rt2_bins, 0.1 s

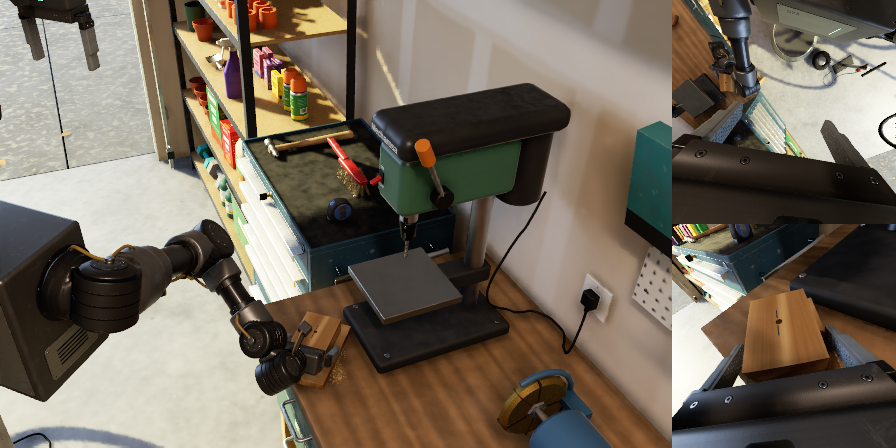R 473 -432 39, 89 5 -46, 5 -100 0, 110. L 313 -47 745, 0 0 -100, 0 100 0, 110. Camera -540 -912 1187, 75 31 -58, 38 -92 0

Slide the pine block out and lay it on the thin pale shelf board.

0 126 128 130 128 129 128 1 128 128 128 128 128 128 0
